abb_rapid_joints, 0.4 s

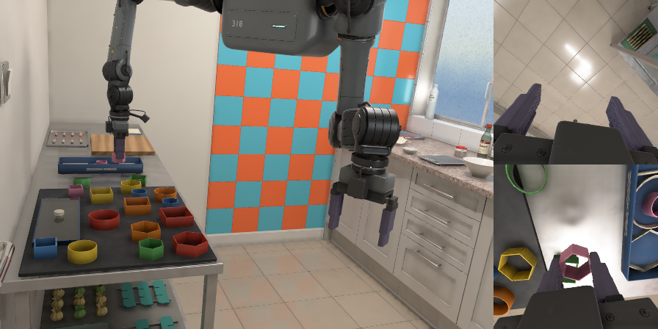R joints 8 97 -85 108 -13 -11 123, 102 -549 108, -1 -1 -100, -50 -87 1, 40. L joints -16 -5 30 122 14 -107 -43, 273 421 190, 0 0 -100, 0 -100 0, 94. Torso joints 668. Base. Camera 1080 726 524, -78 -57 -26, -61 79 9
T_ROB_R: MoveAbsJ [7.8,96.8,-85.0,107.8,-13.3,-11.0,123.0], vmax, fine, tool0;
T_ROB_R: g_MoveTo 39.6;
T_ROB_L: MoveAbsJ [-16.0,-4.6,29.5,122.3,13.9,-106.6,-43.0], vmax, fine, tool0;
T_ROB_L: g_MoveTo 94.0;
Set_torso [668.1];
Set_base [0.0,0.0,0.0];

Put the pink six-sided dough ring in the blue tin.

T_ROB_R: MoveAbsJ [1.7,96.8,-93.6,98.3,1.9,-2.0,121.8], vmax, fine, tool0;
T_ROB_R: g_MoveTo 36.8;
T_ROB_L: MoveAbsJ [-16.0,-4.6,29.5,122.3,13.9,-106.6,-42.9], vmax, fine, tool0;
